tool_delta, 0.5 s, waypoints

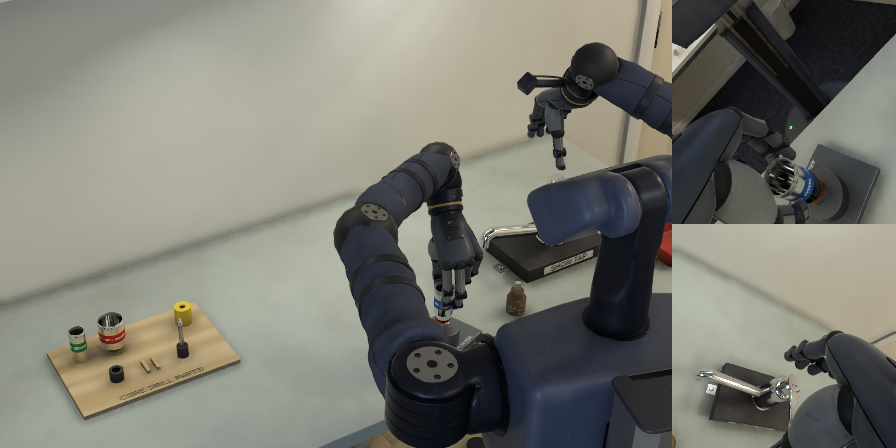R 354 930 1681, 0 100 0, -23 0 97, 96, tips 15 -12 123, 21 106 124, 4 106 125, -13 107 122, -28 104 102. L 175 1133 1533, -1 100 -2, -27 1 96, 39, tips 15 -19 124, 24 -72 126, 6 -73 126, -10 -42 56, -22 -42 51. Camera 2101, 0 54 84, 100 1 0

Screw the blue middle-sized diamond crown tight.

R501500500500500500500t500500500 L502500500501498388508t500503500i500496500m500495500r501502506l501503506
